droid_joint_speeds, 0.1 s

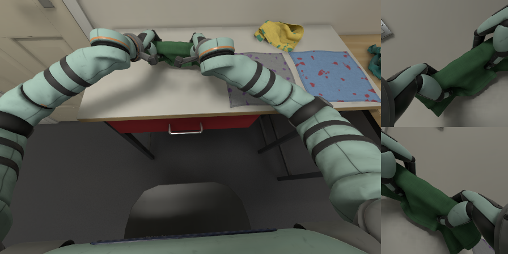R joints 66 34 -44 111 42 -98 107, 610 -34 907, 39 26 -88, 92 -12 38, 6, tips 13 32 104, 18 52 105, 4 49 105. L joints 66 48 -45 109 49 -70 87, 623 68 907, 31 -36 -88, -92 12 -37, 3, tips 14 -32 103, 17 -47 105, 4 -48 104. Torso joints 155. Base. Head -3 52. Camera 191 -4 1242, 41 -4 -91, -6 -100 1

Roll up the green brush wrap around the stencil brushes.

[-0.01, 0.04, -0.04, 0.03, -0.21, 0.14, -0.05, 1.00, -0.001, -0.010, 0.005, 0.000, 0.000, 0.000, 0.000, 0.000, 0.000, -0.04, -0.02, 0.03, 0.02, -0.17, 0.04, 0.03, 1.00, 0.000, 0.000, 0.000, 0.000, 0.000, 0.000, 0.000, 0.000, 0.000, 0.000, 0.000, 0.000, 0.00, 0.00, 0.00]
